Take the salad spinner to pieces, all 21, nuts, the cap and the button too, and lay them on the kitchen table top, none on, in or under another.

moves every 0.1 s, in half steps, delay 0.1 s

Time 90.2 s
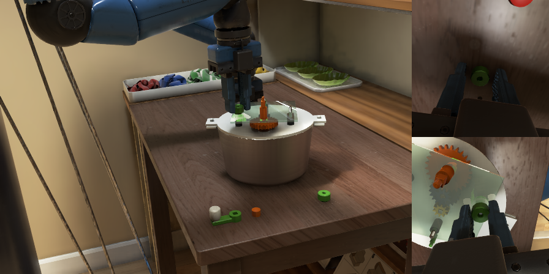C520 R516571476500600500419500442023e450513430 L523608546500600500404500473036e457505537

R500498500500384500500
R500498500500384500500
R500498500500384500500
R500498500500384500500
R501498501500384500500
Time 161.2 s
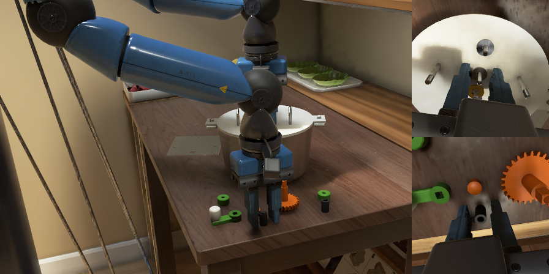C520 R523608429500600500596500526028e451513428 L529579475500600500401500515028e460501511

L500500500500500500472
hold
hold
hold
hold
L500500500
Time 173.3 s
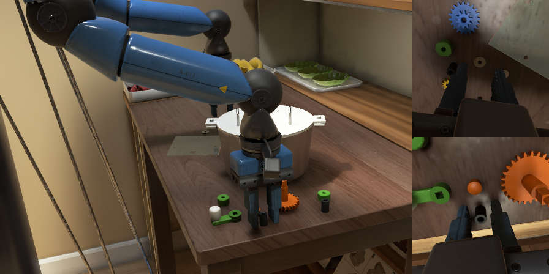C520 R522608429500600500596500526028e451513428 L510591543501600500402501481033e432512533

L527422424499514501500
L532436412499514501500
L536448402499516501500
L535462397499516501500
L535472394500516500500
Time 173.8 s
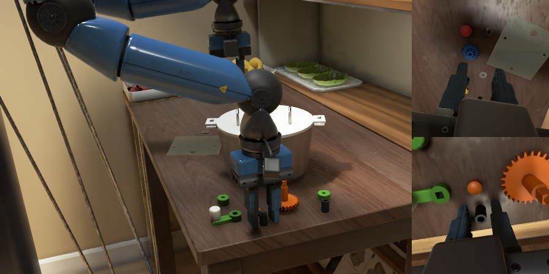C520 R523608429500600500596500526028e451513428 L518572520500600500400500496033e439511529

L536478392500516500500
L535484391499514501500
L535492394497514500500
L533496402499514499500
L525498428499510499500
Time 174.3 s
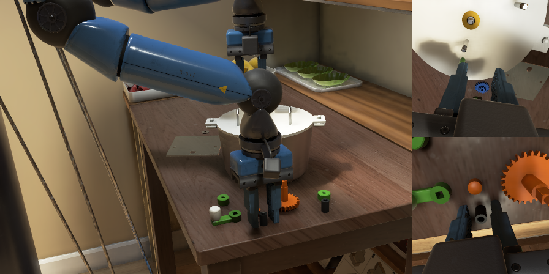C520 R523608429500600500596500526028e451513428 L527568490500600500401500510033e454505518

L515498457499506499500
L505498480
L501498496
hold
hold
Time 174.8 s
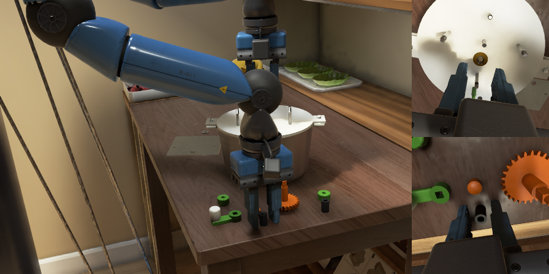C520 R522608429500600500596500526028e451513428 L530568482500600500401500514033e457503515

L500514500
L500530500
L500540500
L500546500
L500536500500500500500
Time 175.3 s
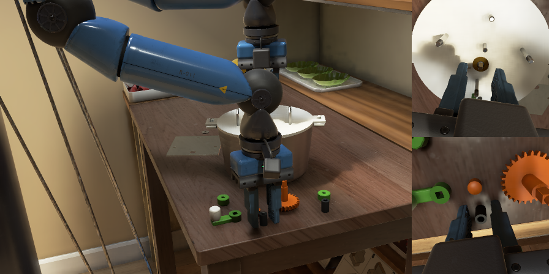C520 R523608429500600500596500526028e451513428 L530575482500600500401500514033e458503514

L499522501
L500510500
hold
hold
L500500500500500500466
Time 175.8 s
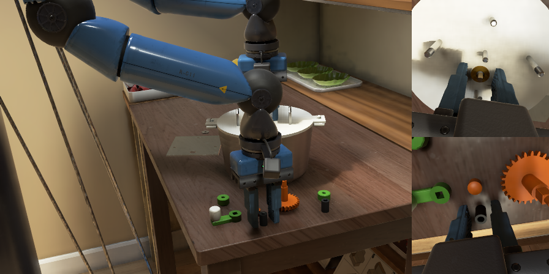C520 R523608429500600500596500526028e451513428 L530579482500600500401500514033e459502514

hold
hold
hold
hold
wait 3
L500492500
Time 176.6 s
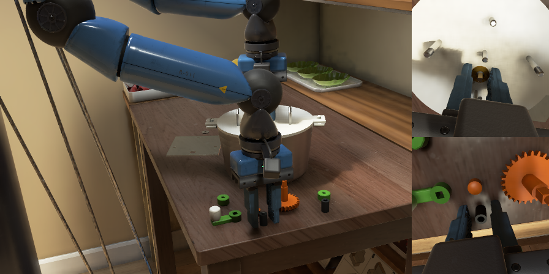C520 R523608429500600500596500526028e451513428 L530579482500600500401500514023e459502514

L500480500
L500470500
L499460501
L493438513500496500500
L490422532500492500500
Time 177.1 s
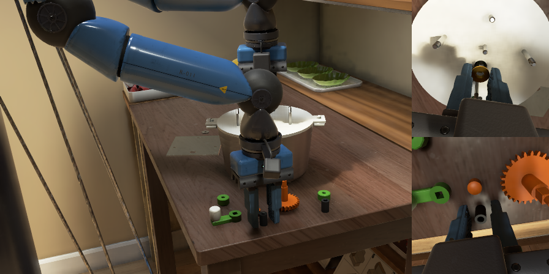C520 R523608429500600500596500526028e451513428 L530571483500600500401500514023e456504516

L479430565500490503500
L469450596500488503500
L464474613501486501500
L460494618501486501500
L461510619501488501500
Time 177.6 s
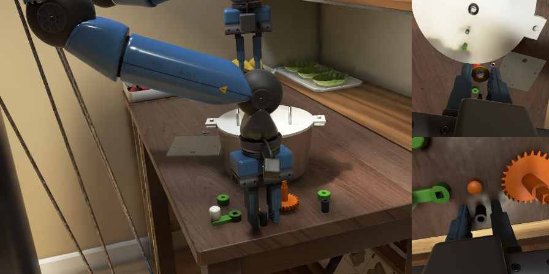C520 R523608429500600500596500526028e451513428 L522557505500600500400500503023e444509526

L462520618500488500500
L462530615500486500500
L462542612503486500500
L465558606503488500500
L469574596501488501500
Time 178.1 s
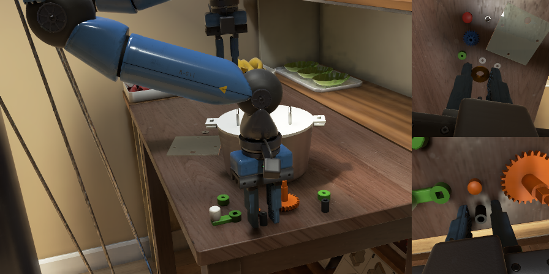C520 R523608429500600500596500526028e451513428 L512565537500600499400500490023e432512533

L474588582501488501500
L477602566503488500500
L482614549501486499500
L489616533501486499500
L494600519501490499500
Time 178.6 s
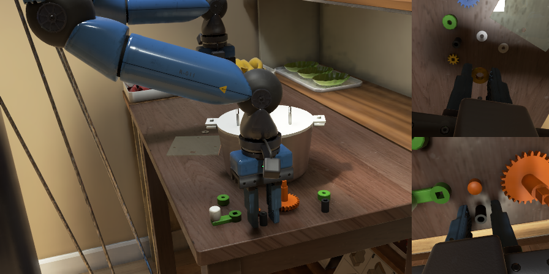C520 R523608429500600500596500526028e451513428 L506592555499600499402499478022e433512536

L498578509501492499500
L497552503
L499528501
L500510500
hold
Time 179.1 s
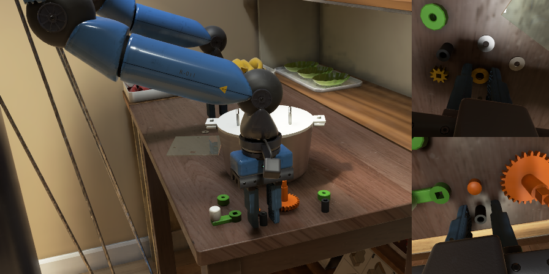C520 R523608429500600500596500526028e451513428 L506608557500600500404500473022e439511538

hold
hold
L500500500500500500515
L500500500500500500511
hold
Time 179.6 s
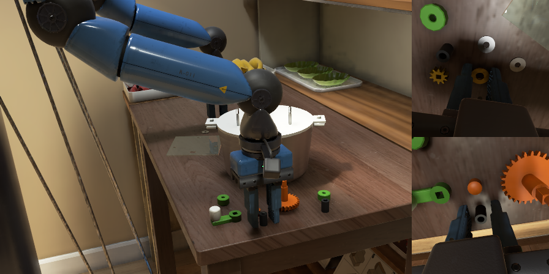C520 R523608429500600500596500526028e451513428 L506608557500600500404500474029e438511537

hold
L500498500
L500492500
L499480499500500500488
L501450496500504500500
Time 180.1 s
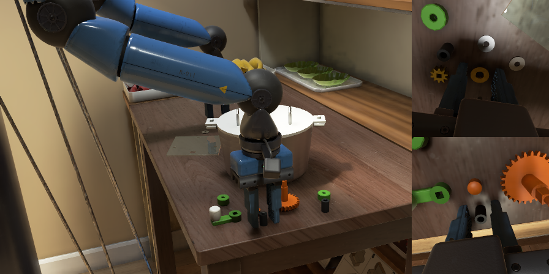C520 R523608429500600500596500526028e451513428 L506606557500600500404500474021e437511537

L505422488500510500500
L510408471500514500500
L516402453500514500500
L526410434499516501500
L531424419499516501500
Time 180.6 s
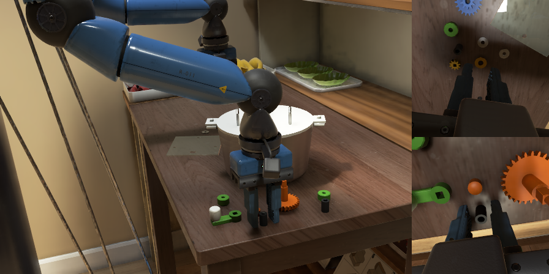C520 R522608429500600500596500526028e451513428 L509582547500600500401500486021e431512534

L536440408500516500500
L538454399499516501500
L541464394499514501500
L541474391499514501500
L542482389500516500500
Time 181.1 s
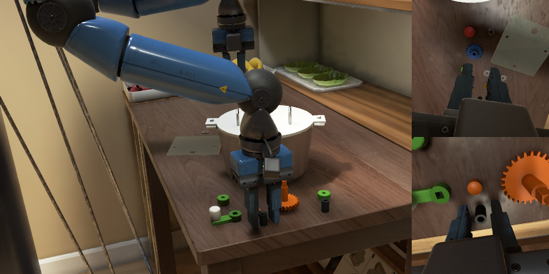C520 R523608429500600499596500526028e451513428 L520570519500600500400500500021e441511529

L541488391500516500500
L541492394497514500500
L537494401497514500500
L528498425499510499500
L518500454499506499500
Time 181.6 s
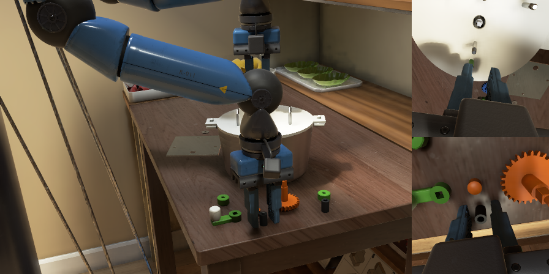C520 R523608429500600500596500526028e451513428 L530568492500600500401500513021e455505519

L508498480
L503498494
hold
hold
L499512499
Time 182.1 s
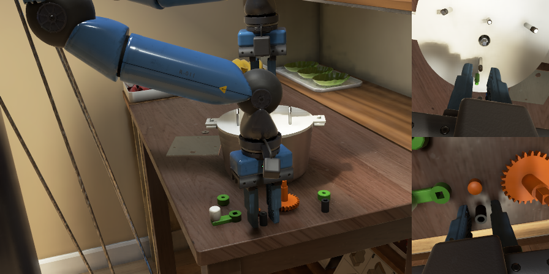C520 R522608429500600500596500526028e451513428 L531568489500600500401500514021e456504518

L499524499
L500536500
L499542501
L499534501
L500520500
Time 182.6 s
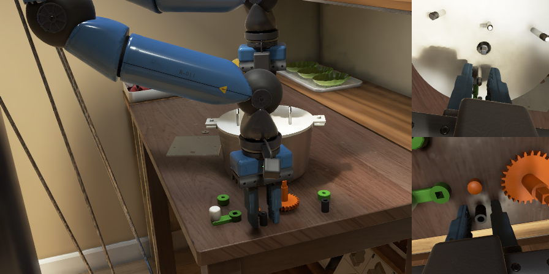C520 R523608429500600500596500526028e451513428 L531577489500600500401500514021e457504517

hold
L500502500
L500500500500500500478
hold
hold
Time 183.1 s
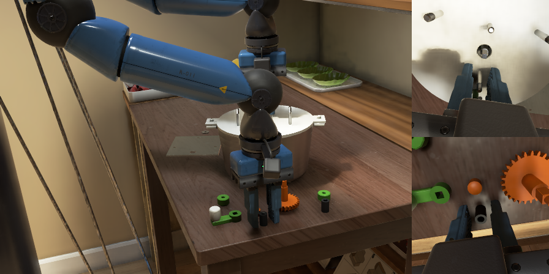C520 R523608429500600500596500526028e451513428 L531578489500600500401500514017e458503517

hold
hold
hold
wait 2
L500490500
L500480500
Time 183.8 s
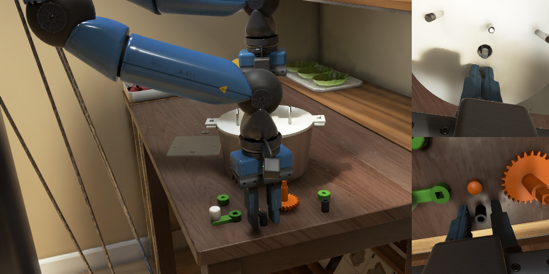C520 R523608429500600500596500526028e451513428 L531578489500600500401500514005e457503517

L500468500
L497462506500498500500
L489464539500482500500
L479474579500464500500
L473484606500452500500
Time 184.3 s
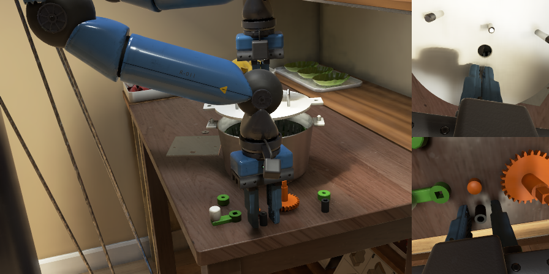C520 R523608429500600500596500526028e451513428 L529569498500600500400500500005e452506522

L471494620500448500500
L470500624501446501500
L468504623501446501500
L468506623500446500500
R500496497 L470508624500446500500
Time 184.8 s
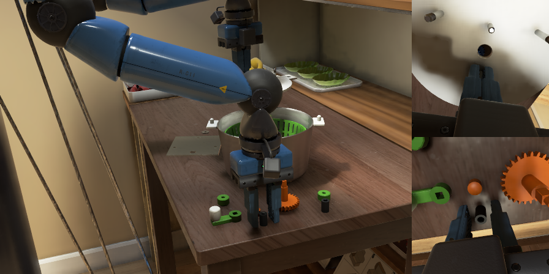C520 R523608429500600500596500526028e451513428 L520569532500600499413500450005e440511532

R500480500 L470510624501446501500
R500456503500502500503 L468514623501446501500
R500426508500508500500 L471518623500446500500
R501402520500516500500 L471522623501446499500
R506396544500520500500 L470528622503446500500
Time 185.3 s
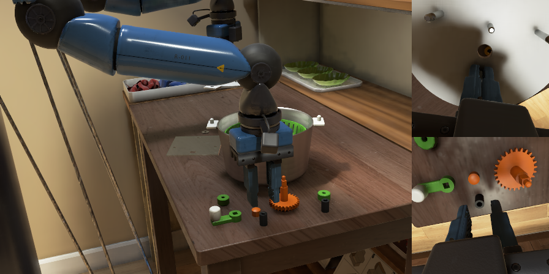C520 R523592431501600500598500520031e445513427 L512574567500600499450499413005e437511539

R510404566501520501500 L470536619501446501500
R511424589501520501500 L474548614500446500500
R514442603500520500500 L478560610501446499500
R517460611501520501500 L479574594503448500500
R516474615501520501500 L483586577503450500500
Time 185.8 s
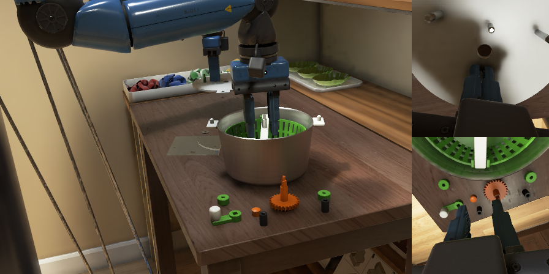C520 R526573455501600500600499501031e451513429 L505589597500600499500499400005e444508551

R515484614501520501500 L489586550501456499500
R513492610501518501500 L495576526501464499500
R511496586501514501500 L499552510501480499500
R507498558501510501500 L501524501
R503500530 L500508497
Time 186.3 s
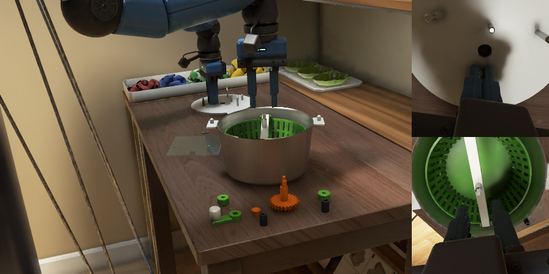C520 R530570481500600499599500486031e462511438 L503607604500600500526499404005e454501562

R500500508501502499500 L500500497500500500500
hold
hold
R500518500500498500500 L500500500500500500517
R500540500500496500500
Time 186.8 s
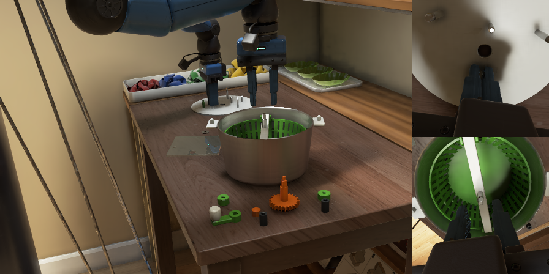C520 R530572482500600500599500486031e463511438 L503607604500600500526500404005e454500562

R500556500 L500500500
R500562500
R500548500
R500524500
R500508500
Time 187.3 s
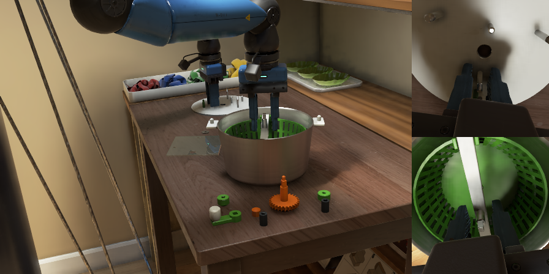C520 R530585482500600500599500487031e464511439 L503607604500600500526500404022e455500562

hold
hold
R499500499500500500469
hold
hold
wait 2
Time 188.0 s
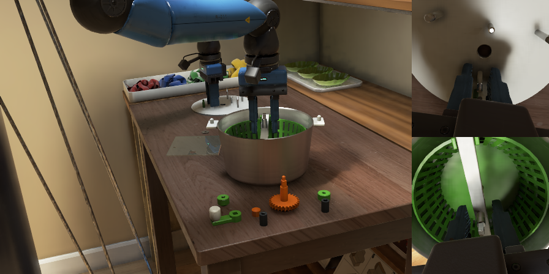C520 R530586482500600500599500487024e464511439 L503607604500600500526500404022e455500562

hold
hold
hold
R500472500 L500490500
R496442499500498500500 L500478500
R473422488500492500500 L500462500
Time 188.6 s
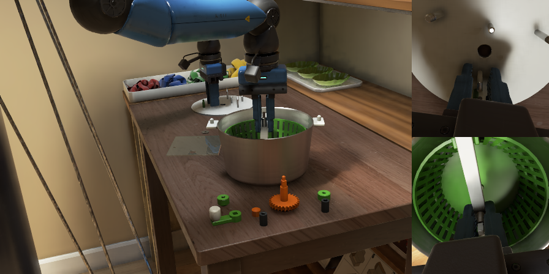C520 R530581482500600500599500487014e463511438 L503606604500600500526500404022e453502561

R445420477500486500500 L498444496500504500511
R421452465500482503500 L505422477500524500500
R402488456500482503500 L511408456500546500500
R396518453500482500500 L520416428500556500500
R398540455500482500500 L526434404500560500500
